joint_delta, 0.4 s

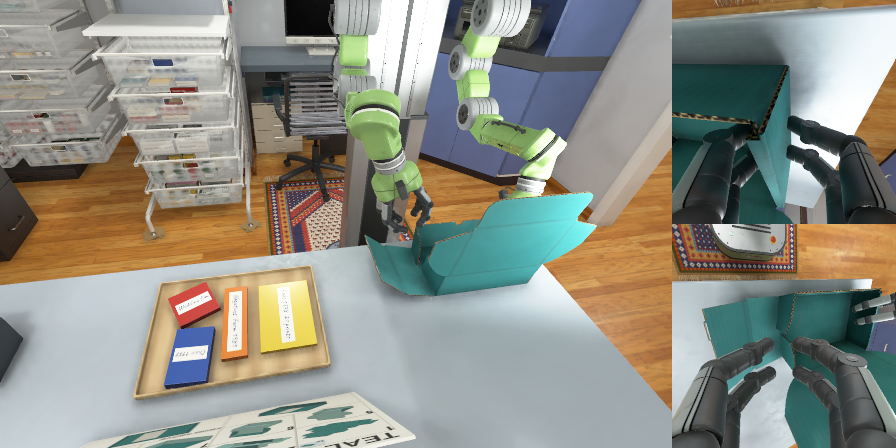R joints 8 -7 86 31 83 -144 -31, 533 -155 1038, 2 41 -91, 0 91 41, 19, tips 18 -18 147, 18 17 146, -18 17 147, -18 -17 146. L joints -2 -28 65 68 40 -98 -59, 532 143 912, 39 -18 -90, 6 98 -17, 3, tips 18 9 141, 18 -11 142, -18 -10 142, -18 9 141. Torso joints 766. Base. Camera 1049 -426 1500, -74 16 -65, 17 98 5

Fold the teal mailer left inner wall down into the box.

R595570428475467453404524t500489500i500513500m500512500r500487500 L500507486493494517487497t500485492i500522488m500527483r500474485 B500500500
